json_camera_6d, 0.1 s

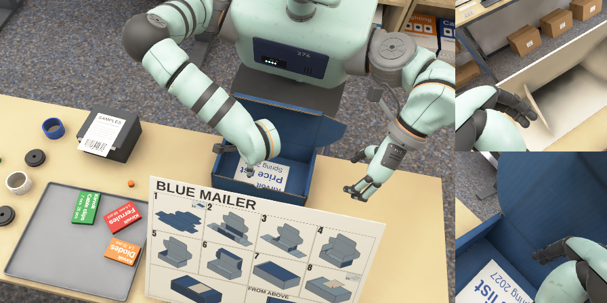R 65 10 1005, -3 60 80, 28 -76 58, 81, tips 12 -16 100, 17 91 103, 3 95 103. L 233 43 790, -32 23 92, 25 -91 32, 47, tips 13 -9 104, 17 -69 106, 3 -69 105. Base. Camera 1717, 2 -54 -84
{"right": {"position": [0.065, 0.010, 1.005], "rotation": [-0.960, -0.242, 0.139, 0.277, -0.765, 0.582], "gripper": 0.081, "thumb": [0.012, -0.016, 0.100], "index": [0.017, 0.091, 0.103], "middle": [0.003, 0.095, 0.103]}, "left": {"position": [0.233, 0.043, 0.790], "rotation": [-0.913, -0.334, -0.234, 0.252, -0.913, 0.321], "gripper": 0.047, "thumb": [0.013, -0.009, 0.104], "index": [0.017, -0.069, 0.106], "middle": [0.003, -0.069, 0.105]}, "base": [0.000, 0.000, 0.000]}

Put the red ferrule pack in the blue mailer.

{"right": {"position": [0.064, 0.007, 1.001], "rotation": [-0.960, -0.242, 0.139, 0.277, -0.764, 0.583], "gripper": 0.081, "thumb": [0.012, -0.016, 0.100], "index": [0.018, 0.095, 0.101], "middle": [0.004, 0.095, 0.102]}, "left": {"position": [0.232, 0.043, 0.790], "rotation": [-0.913, -0.334, -0.234, 0.252, -0.913, 0.321], "gripper": 0.047, "thumb": [0.012, -0.009, 0.104], "index": [0.017, -0.069, 0.106], "middle": [0.003, -0.069, 0.105]}, "base": [0.000, 0.000, 0.000]}
